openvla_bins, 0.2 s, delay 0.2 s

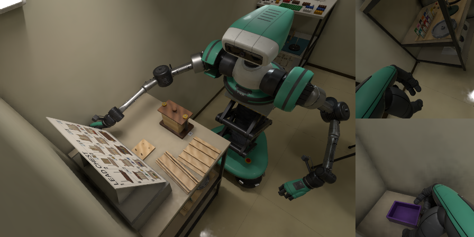R -459 120 1053, -31 93 22, -80 -38 46, 38, tips 15 11 124, 15 83 126, 6 44 74, -10 40 66, -21 39 60. L 555 377 1003, 9 63 77, 98 -20 4, 13, tips 15 -33 124, 24 -61 125, 7 -61 125, -10 -40 66, -21 -39 60. Base. Camera 1672, -9 -62 -78

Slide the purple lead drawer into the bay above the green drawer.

128 128 128 128 128 128 84 128 134 128 128 124 128 128 128 128 128 128 128 128 128 128 128 128 128 128 128 128 35 128 128 128 128 128 128 128 128 128 128 128 128 128 128 128 128 128 128
